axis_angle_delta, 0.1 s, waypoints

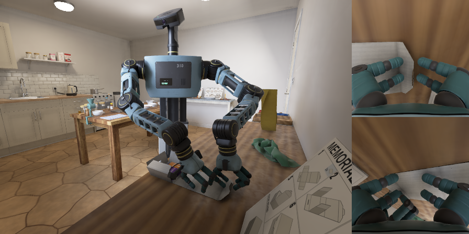R 522 96 14, 6 45 -89, -82 -48 -30, 39, tips 19 -28 112, 19 27 112, -19 28 112, -19 -28 112. L 513 200 6, 5 14 -99, 55 82 15, 23, tips 19 20 109, 19 -20 109, -19 -20 109, -19 20 110. Base. Camera 1010 -15 377, -98 3 -21, 3 100 0

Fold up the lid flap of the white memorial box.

right position: 0.0 -0.1 -0.6; rotation: 0.70 -0.30 0.65 0.6; gripper: 4.7; thumb: 0.0 -0.1 0.0; index: 0.0 1.6 0.6; middle: 0.0 0.0 0.0; ring: 0.0 0.0 0.0
left position: -0.6 -1.0 -0.4; rotation: 0.80 -0.59 0.00 7.8; gripper: 2.2; thumb: 0.0 0.0 0.0; index: 0.0 0.0 0.0; middle: 0.0 0.0 0.0; ring: 0.0 0.0 0.0
base: 0.0 0.0 0.0
